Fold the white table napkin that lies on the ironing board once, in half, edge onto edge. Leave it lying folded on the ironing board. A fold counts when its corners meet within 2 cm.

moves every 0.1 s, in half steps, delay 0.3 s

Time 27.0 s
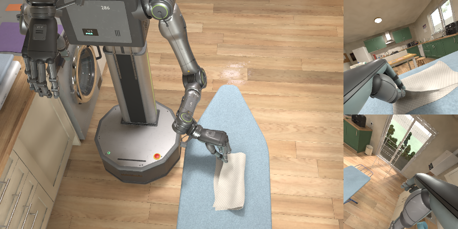C553 R411688435500600500487500401114t518487647i525624648m505625649r485625645l467623622e377696506 L537861458539584461413547513000t513454648i520443648m508446574r488449566l474450560e509848566

hold
hold
hold
hold
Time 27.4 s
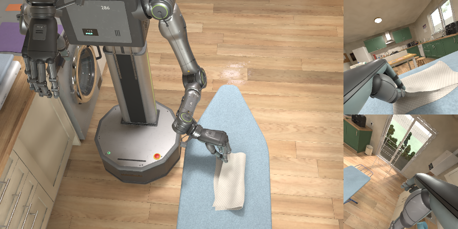C553 R411688435500600500487500401114t518487647i525624648m505625649r485625645l467623622e377696506 L537861458539584461413547513000t512454648i521444648m508446574r488449566l474450560e509848566

hold
hold
hold
hold
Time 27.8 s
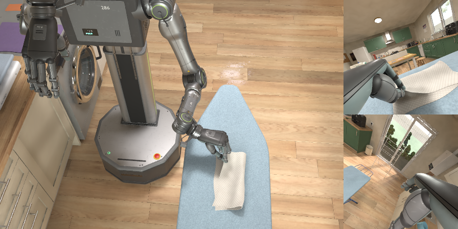C553 R411688435500600500487500401114t518487647i525624648m505625649r485625645l467623622e377696506 L537861458539584461413547513000t511453648i521444648m508446574r488449566l474450560e509848566

hold
hold
hold
hold
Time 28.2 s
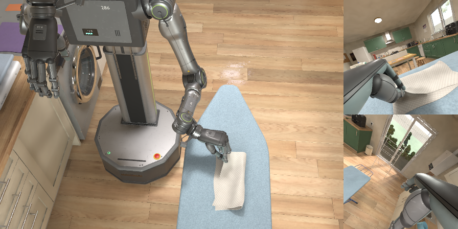C553 R411688435500600500487500401114t518487647i525624648m505625649r485625645l467623622e377696506 L537861458539584461413547513000t511453648i521444648m508446574r488449566l474450560e509848566

hold
hold
hold
hold
hold
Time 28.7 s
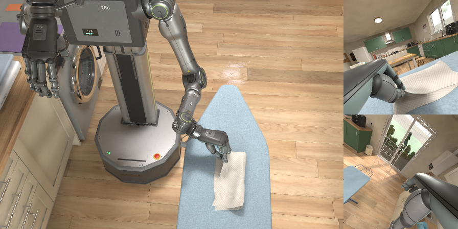C553 R411688435500600500487500401114t518487647i525624648m505625649r485625645l467623622e377696506 L537861458539584461413547513000t511453648i521444648m508446574r488449566l474450560e509848566

hold
L491502499
L481504496
L476506493
L476506493
L475508495
L477508496
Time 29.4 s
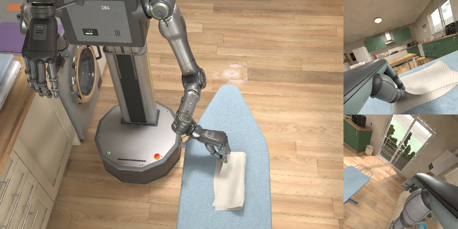C553 R411688435500600500487500401114t518487647i525624648m505625649r485625645l467623622e377696506 L536862458539584461413547513000t511453648i521444648m508446574r488449566l474450560e506849566

L483504497
hold
hold
hold
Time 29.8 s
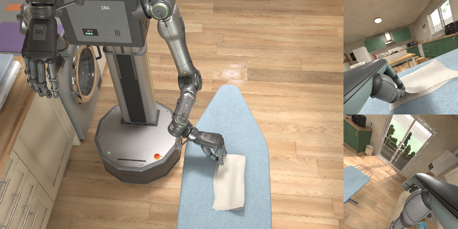C553 R411688435500600500487500401114t518487647i525624648m505625649r485625645l467623622e377696506 L532863456539584461413547513000t511453648i521444648m508446574r488449566l474450560e502850565

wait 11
L502496501
L504494500t508488496i502509496m500501502r500501501l501501501
L506492501t507499499i499496500m500501506r500501502l500501504
L506492501t507508500i497483502m500502512r500504508l500501506
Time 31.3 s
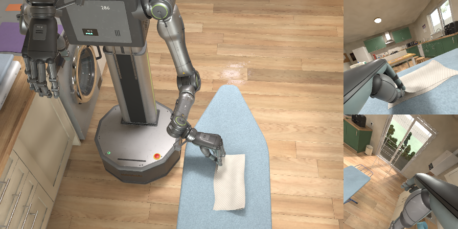C553 R411688435500600500487500401114t518487647i525624648m505625649r485625645l467623622e377696506 L531864456539584461413547513000t511453648i521444648m508446574r488449566l474450560e502850565

L506492501t507510501i497483501m500501511r500502507l501502506
Lt505510500i498486500l501501504
L491492504t501505500i499495499r500500502
L478492506501500503500t500501500i500499500r500500502l500500502
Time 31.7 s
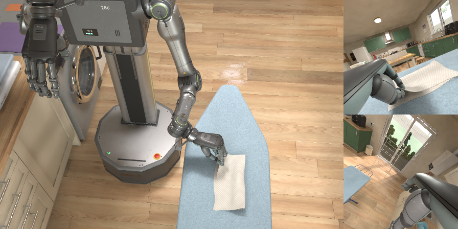C553 R411688435500600500487500401114t518487647i525624648m505625649r485625645l467623622e377696506 L532863456539584461413547513000t514455647i520437649m508448581r488451570l474451564e503849564

L466488506501502505500r500500502l500500502
L462480506502502508500r500500503
L465464508503504511500l501500501
L473446507505504515500l501501501
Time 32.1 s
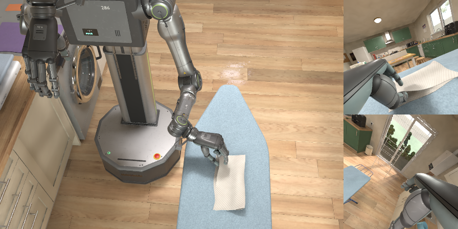C553 R411688435500600500487500401114t518487647i525624648m505625649r485625645l467623622e377696506 L531862456538584461412546514009t518464648i518425649m508448588r488452576l474453569e502850564

L484422504506506517500
L492402502506506517500
L499388502504506516500
L503390502505504515500
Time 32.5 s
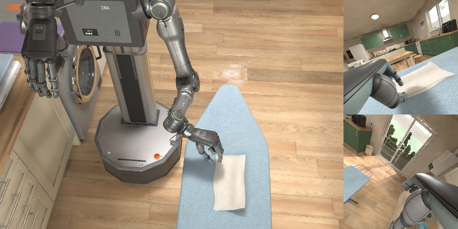C553 R411688435500600500487500401114t518487647i525624648m505625649r485625645l467623622e377696506 L525855457531587462409539516008t518463648i518425649m508448588r488452578l475453570e503849561

L503422502
L501460503
hold
hold
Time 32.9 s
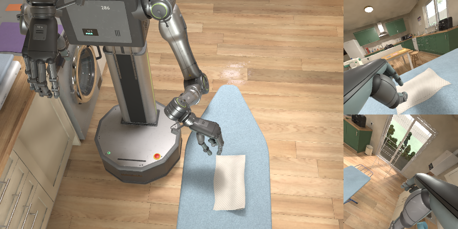C553 R412688435500600500487500401114t518487647i525624648m505625649r485625645l467623622e377696506 L524837457521591464407530520008t518463648i518425649m508448588r488452578l475454571e515841550

hold
L499496502
hold
hold
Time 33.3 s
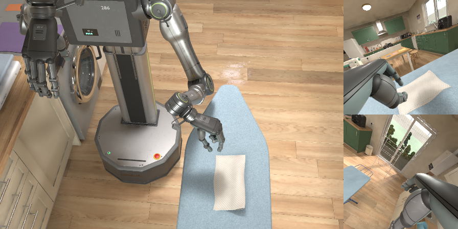C553 R411688435500600500487500401114t518487647i525624648m505625649r485625645l467623622e377696506 L525835457520591465406529521008t518463648i518425649m508448588r488452578l475454571e516841549

hold
hold
hold
hold
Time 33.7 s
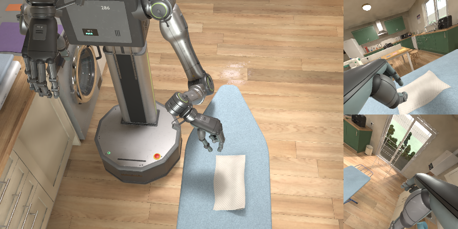C553 R411688435500600500487500401114t518487647i525624648m505625649r485625645l467623622e377696506 L525835457520591465406529521008t518463648i518425649m508448588r488452578l475454571e516840549

hold
hold
hold
hold
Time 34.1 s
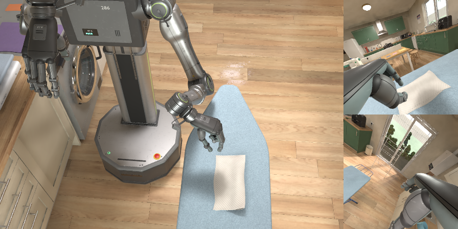C553 R411688435500600500487500401114t518487647i525624648m505625649r485625645l467623622e377696506 L525835457520591465406529521008t518463648i518425649m508448588r488452578l475454571e516840549

done
